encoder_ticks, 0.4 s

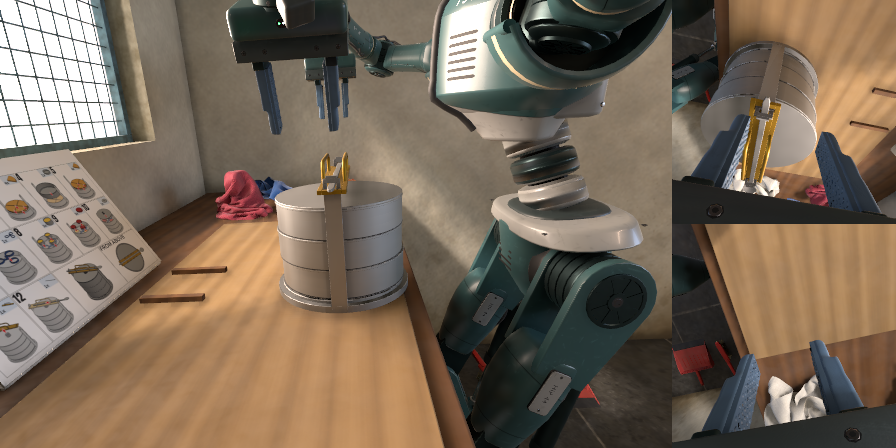R joints 101 62 -80 126 -73 103 -23, 342 -232 302, 0 0 -100, 100 -1 0, 42. L joints 108 77 -93 123 118 -83 -43, 351 239 298, 0 -40 -92, 100 -2 1, 55. Torso joints 428. Base. Camera 292 696 306, 6 -96 -28, -100 -5 -6
3196,2750,1142,3485,1212,3217,1791,42,3278,2919,995,3445,3390,1106,1553,55,428,0,0,2048

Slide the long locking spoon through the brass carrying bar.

3202,2768,1143,3479,1214,3229,1768,42,3278,2919,995,3446,3390,1106,1554,55,429,0,0,2048
